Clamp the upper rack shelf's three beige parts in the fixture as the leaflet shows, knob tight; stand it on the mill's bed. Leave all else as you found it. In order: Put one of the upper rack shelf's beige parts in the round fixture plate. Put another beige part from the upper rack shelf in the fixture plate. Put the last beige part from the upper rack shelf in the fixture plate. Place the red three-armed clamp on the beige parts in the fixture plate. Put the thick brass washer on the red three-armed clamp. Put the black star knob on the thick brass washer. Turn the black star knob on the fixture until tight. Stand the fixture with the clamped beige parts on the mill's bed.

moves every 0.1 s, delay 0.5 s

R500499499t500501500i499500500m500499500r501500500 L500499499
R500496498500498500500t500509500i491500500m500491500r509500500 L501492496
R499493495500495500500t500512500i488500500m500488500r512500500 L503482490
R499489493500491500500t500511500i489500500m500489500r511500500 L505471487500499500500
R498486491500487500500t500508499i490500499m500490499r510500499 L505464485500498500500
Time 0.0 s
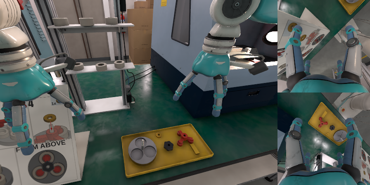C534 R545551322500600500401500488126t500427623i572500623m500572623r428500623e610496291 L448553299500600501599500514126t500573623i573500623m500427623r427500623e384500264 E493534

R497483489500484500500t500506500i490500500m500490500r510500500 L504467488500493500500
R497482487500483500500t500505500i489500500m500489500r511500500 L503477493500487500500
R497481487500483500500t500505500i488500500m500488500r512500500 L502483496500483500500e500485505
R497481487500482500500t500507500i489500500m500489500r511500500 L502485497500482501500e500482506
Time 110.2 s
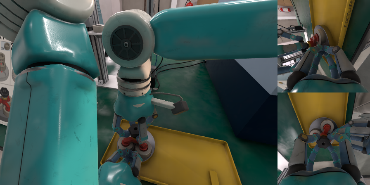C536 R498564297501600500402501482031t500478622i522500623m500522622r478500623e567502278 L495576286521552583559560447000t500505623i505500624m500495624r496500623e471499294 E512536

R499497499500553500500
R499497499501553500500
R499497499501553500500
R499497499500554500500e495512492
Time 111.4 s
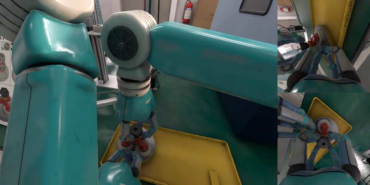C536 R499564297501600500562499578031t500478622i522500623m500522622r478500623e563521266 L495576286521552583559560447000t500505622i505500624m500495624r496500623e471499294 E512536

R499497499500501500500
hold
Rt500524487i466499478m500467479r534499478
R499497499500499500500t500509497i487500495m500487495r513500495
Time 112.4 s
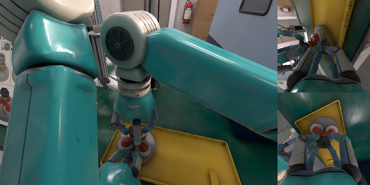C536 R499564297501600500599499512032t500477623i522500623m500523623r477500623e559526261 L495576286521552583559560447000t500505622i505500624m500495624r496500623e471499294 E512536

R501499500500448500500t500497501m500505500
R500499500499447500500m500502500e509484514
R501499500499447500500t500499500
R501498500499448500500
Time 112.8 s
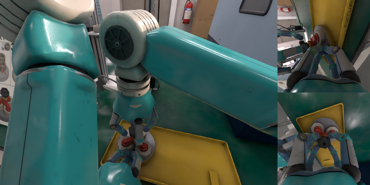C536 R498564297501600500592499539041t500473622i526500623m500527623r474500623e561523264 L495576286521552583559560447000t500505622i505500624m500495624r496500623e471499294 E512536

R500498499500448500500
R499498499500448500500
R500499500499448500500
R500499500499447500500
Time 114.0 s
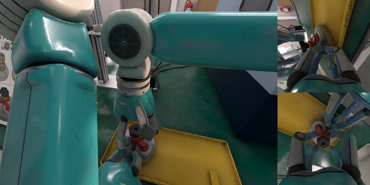C536 R498563297501600500406501534050t500469623i532500623m500532623r468500623e567504277 L495576286521552583559560447000t500505622i505500624m500495624r496500623e471499294 E512536

R500499499499447500500
R500498500499447500500
R500498500500447500500
R500498500500448500500
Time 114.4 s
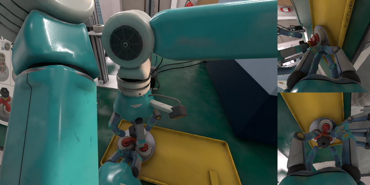C536 R498564297501600500409501458050t500469623i532500623m500532623r468500623e567499279 L495576286521552583559560447000t500505622i505500624m500495624r496500623e471499294 E512536

R500499500499448500500
R500499500499447500500
R500498500500451500500
R500498499500470500500
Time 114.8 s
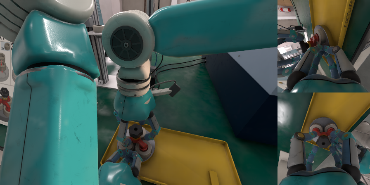C536 R498564297501600500458500409050t500469623i532500623m500532623r468500623e566496280 L495576286521552583559560447000t500505622i505500624m500495624r496500623e471499294 E512536

R500498499500489500500
hold
hold
R500499500500495500500t500504500i497500500m500497500r504500500 L500503500
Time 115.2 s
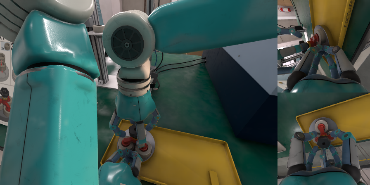C536 R498564297501600500535499407050t500469623i532500623m500532623r468500623e566492281 L495576286521552583559560447000t500505622i505500624m500495624r496500623e471499294 E512536

R500499500500491500500t500511500i489500500m500489500r512500500 L500504500
R500498500500496500500t500511500r512500500 L500505500
R500498500500505500500t500512500i489500500m500489500r513500499
R500499500500525500500t500498499i494500500m500489500r505500499e500500500
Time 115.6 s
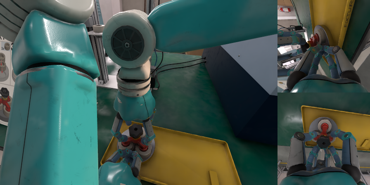C536 R498564297502600500560499420050t500469623i532500623m500532623r468500623e565491282 L495576286521552583559560447000t500505622i505500624m500495624r496500623e471499294 E512536

R500499500500544500500t500513494i483500492m500484493r519500491
R500500500500553500500t500525485i467500479m500469480r534500478
R500499500501555500500t500534477i458500466m500460466r543500464
R500499500501555500500t500532479i459500468m500461468r542500466
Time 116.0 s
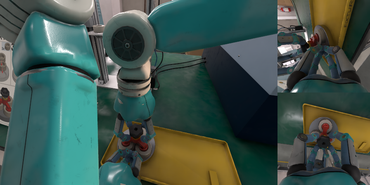C536 R498564297501600500565499424036t500476623i525500623m500525623r476500624e565491282 L495576286521552583560561447000t500505622i505500624m500495624r496500623e471500294 E512536

R500498500500554500500m500461469
R500498500500554500500
R500498499501555500500e502508497
R500498499501555500500
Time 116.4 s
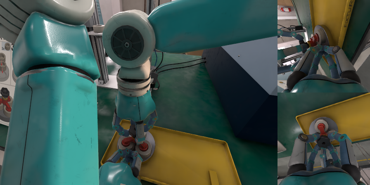C536 R498564297501600500504500400031t500477623i523500623m500522623r478500623e566494281 L495576286521552583560561447000t500505622i505500624m500495624r496500623e471500294 E512536

R500498499500554500500
R500498499500554500500
R500498499500555500500
R499498499500555500500
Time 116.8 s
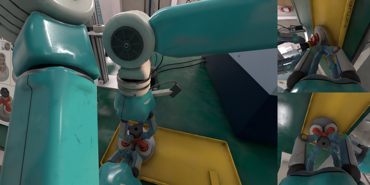C536 R498564297501600500438501422031t500478623i523500623m500522622r478500623e566497280 L495576286521552583560561447000t500505622i505500624m500495624r496500623e471500294 E512536

R499498499501554500500e499510495
R499498499501554500500
R499498499500553500500
R499498499500554500500
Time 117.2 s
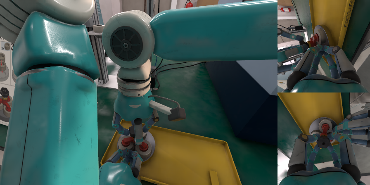C536 R498564297501600500400501493031t500478623i523500622m500522622r478500623e567502278 L495576286521552583560560447000t500505622i505500624m500495624r496500623e471500294 E512536

R499498499501550500500
R499498499501532500500
hold
hold
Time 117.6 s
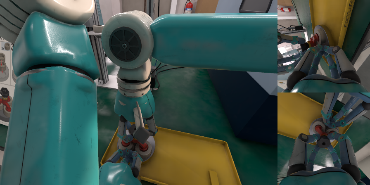C536 R499564297502600500427501568031t500478623i522500622m500522622r478500623e566507276 L495576286521552583559561447000t500505622i505500624m500495624r496500623e471500294 E512536

hold
R498497499500516501500i460499470r541499467
R498497499500533501500i460499470r541499467e498507496
R498498499500539500500i460499469r541499466
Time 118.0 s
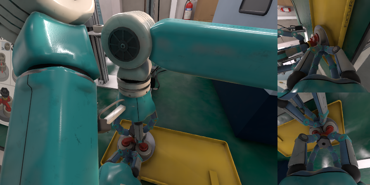C536 R499564297502600500485500599031t500478623i522500622m500522623r478500623e565513272 L495576286521552583559561447000t500505622i505500624m500495624r496500623e471500294 E512536

R498497499500537500500i460499469r541499466
R498497499501524500500i460499469r541499467
Ri460499469r541499467
Ri460499469r541499466
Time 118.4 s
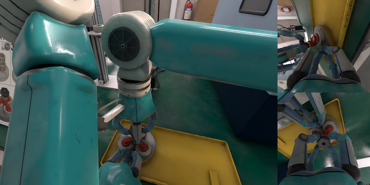C536 R499564297501600500503500600031t500478623i522500622m500522623r478500623e565514271 L495576286521552583559561447000t500505622i505500624m500495624r496500623e471500294 E512536

Ri460499469m500461468r541499466
R498497500500503501500i460499469r541499466
R498497500500513501500i460499469r541499466
R498497500500522500500i460499469r541499466
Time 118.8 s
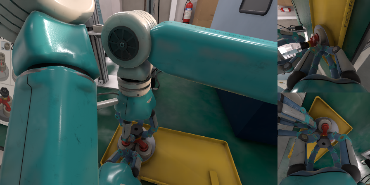C536 R499564297502600500544499590031t500478623i522500622m500522623r478500623e564517269 L495576286521552583559561447000t500505622i505500624m500495624r496500623e471499294 E512536

R497497500500517500500i460498469r541499466
R497497500i460498469r541499466
Ri461498469r541498466
Rt500530480i461498469r541498466
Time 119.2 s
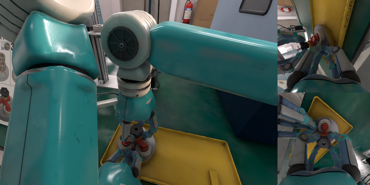C536 R499564297501600500547499588031t500478623i522500622m500522622r478500623e564518269 L495576286521552583559561447000t500505622i505500624m500495624r496500623e471499294 E512536

Rt500524486i468499479m500468478r534499477 L500504499
Rt500509497i487499495m500487495r513499495 L500499498
Rt500499500i501500500m500501500r499500500 L499494495
Rt500498500i502500500m500502500r498500500 L497490491
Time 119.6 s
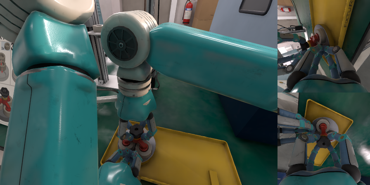C536 R499564297502600500562499578031t500478622i522500622m500522623r478500623e563519268 L495576286521552583559561447000t500505622i505500624m500495624r496500623e471499294 E512536

Rt500497500i503500500m500503500r498500500 L494488487
Rt500497500i503500500m500503500r497500500 L487490490499500500500e502497499
R500496500t500488500i511500500m500512500r487500499 L478493496e499495503
R500487499i511500500m500512500r487500499 L470493502498500500500e500490504
R500480499i509500500r490500499e503488509 L465494504497500501500e499489506
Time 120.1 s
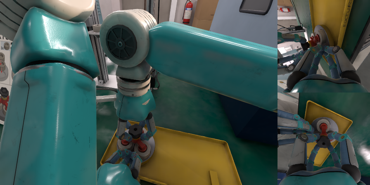C536 R498564297502600500563499578035t500476623i524500623m500524623r476500624e563519268 L495575285521553582559560446000t500505622i505500624m500495624r496500624e471499293 E512536

R500484499501494499500i505500500r496500500e504482513 L464495503497500501500e497491505
R500492499501488497500e502485510 L465498501496500501500e496495504
R500496499501485496500 L472499500496499501500e485501509
R500497499502484496500 L480499499497499502500e473508513
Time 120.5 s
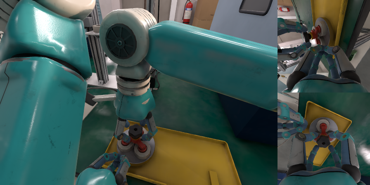C536 R498561297501600500563499578054t500466623i533500623m500533623r466500623e563518268 L485571282521555581559559445000t500505622i505500624m500495624r496500624e472496294 E512536

R500497499502483496500 L488499499e479507509
R500497499501482496500 L496499499499500500500
R500496498502482496500
R500497498502483496500
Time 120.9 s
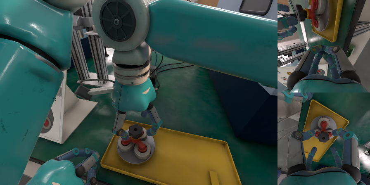C536 R498557297504600502554497584061t500463623i537500623m500538623r462500623e564513272 L472571283521559578558557442000t500505622i505500624m500495624r496500624e471494296 E512536

R500497499502483496500
R500497499502483496500
R500497499502483496500
R499496499501482496500
